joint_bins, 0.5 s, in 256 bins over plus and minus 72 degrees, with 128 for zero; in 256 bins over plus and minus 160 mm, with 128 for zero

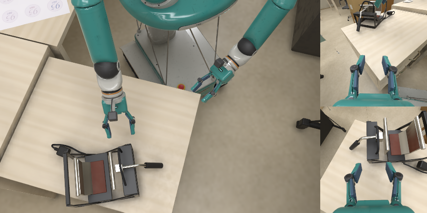R joints 44 25 118 -16 -12 167, 466 -517 136, 58 -22 -79, -35 -94 0, 64. L joints -19 72 104 120 44 -9, 461 -201 74, 17 -89 -41, -98 -13 -13, 46. Torso joints 532. Camera 759 -539 1079, -30 18 -94, 50 87 0

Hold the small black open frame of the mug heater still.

127 142 117 134 126 122 170 128 128 128 128 128 128 122 128
